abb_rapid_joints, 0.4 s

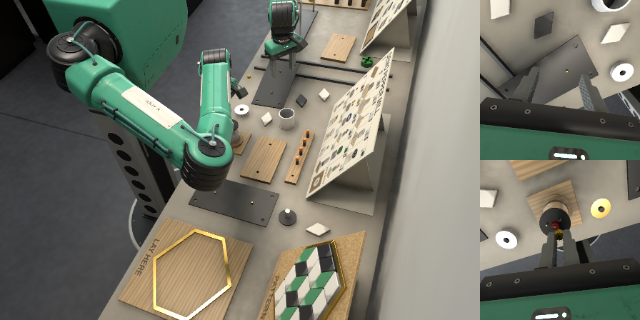R joints 74 18 -100 131 -111 89 -56, 310 -8 119, 0 -1 -100, -17 -99 1, 10. L joints 71 61 -89 130 72 -84 30, 418 250 131, 0 0 -100, -64 -77 0, 61. Torso joints 774. Base. Camera 764 -790 975, -31 57 -77, 92 37 -10
T_ROB_R: MoveAbsJ [74.3,17.8,-100.5,130.5,-111.4,88.8,-55.8], vmax, fine, tool0;
T_ROB_R: g_MoveTo 10.1;
T_ROB_L: MoveAbsJ [70.9,60.5,-89.0,130.2,72.5,-84.2,30.4], vmax, fine, tool0;
T_ROB_L: g_MoveTo 60.9;
Set_torso [773.9];
Set_base [0.0,0.0,0.0];

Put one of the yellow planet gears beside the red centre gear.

T_ROB_R: MoveAbsJ [73.5,16.7,-101.1,130.2,-112.4,88.6,-54.9], vmax, fine, tool0;
T_ROB_R: g_MoveTo 0.0;
T_ROB_L: MoveAbsJ [70.9,60.5,-88.9,130.2,72.5,-84.2,30.4], vmax, fine, tool0;
